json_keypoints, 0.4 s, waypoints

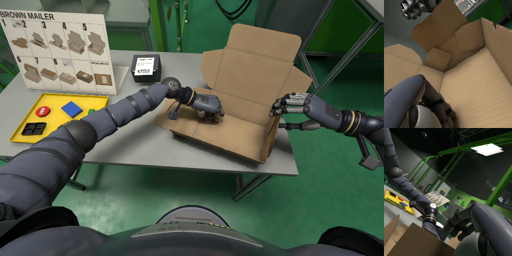R 412 -226 970, 25 68 -69, 25 64 72, 39, tips 16 20 124, 21 74 126, 4 75 125, -13 75 122, -28 77 109. L 502 -65 813, -3 -38 -92, 9 92 -38, 0, tips 21 -44 80, 17 -51 125, 6 -44 74, -10 -40 66, -22 -39 60. Camera 116 5 1375, 53 3 -85, 6 -100 0
{"right": {"points": [382.0, -307.3, 1053.2, 404.6, -244.8, 949.0, 419.1, -206.7, 991.8], "thumb": [15.7, 20.3, 124.1], "index": [20.8, 74.3, 125.5], "middle": [3.9, 74.6, 125.1], "ring": [-12.6, 74.8, 121.9], "little": [-27.5, 77.1, 109.3]}, "left": {"points": [505.6, -19.6, 923.4, 502.6, -56.2, 808.7, 500.8, -74.6, 816.4], "thumb": [21.1, -44.0, 80.2], "index": [16.7, -50.7, 125.3], "middle": [6.0, -43.6, 74.0], "ring": [-9.9, -39.9, 66.3], "little": [-22.1, -39.0, 60.0]}}

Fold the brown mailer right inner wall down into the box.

{"right": {"points": [394.8, -268.8, 1046.5, 417.3, -207.9, 941.4, 431.7, -169.3, 983.2], "thumb": [14.7, 20.3, 124.1], "index": [20.8, 74.5, 125.5], "middle": [4.2, 74.6, 125.7], "ring": [-12.6, 74.6, 121.9], "little": [-27.5, 77.0, 109.3]}, "left": {"points": [504.8, -21.8, 914.2, 501.2, -57.1, 799.2, 499.4, -75.6, 806.6], "thumb": [21.6, -44.3, 80.3], "index": [15.7, -55.6, 126.3], "ring": [-9.9, -39.9, 66.2], "little": [-22.5, -38.7, 60.7]}}
